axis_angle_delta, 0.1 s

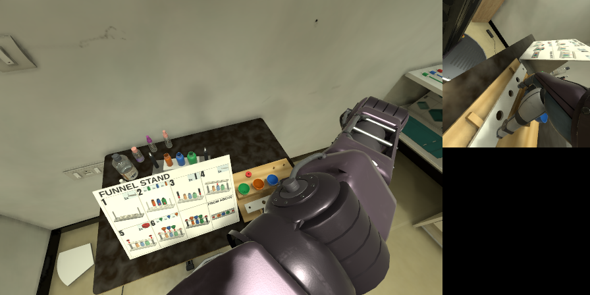R 147 -442 51, 21 -8 -97, 38 92 0, 59, tips 12 -10 104, 13 88 104, 5 36 67, -8 34 55, -18 33 49. Base. Head -42 52. Camera 104 -54 744, 45 -41 -79, -68 -74 0

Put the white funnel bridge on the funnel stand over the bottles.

gripper: 5.8; thumb: 0.0 0.1 0.0; index: -0.1 -0.1 0.1; middle: 0.0 0.0 -0.4; ring: 0.0 0.0 0.0; little: 0.0 0.0 0.0
base: 0.0 0.0 0.0
head: 0.1 0.0
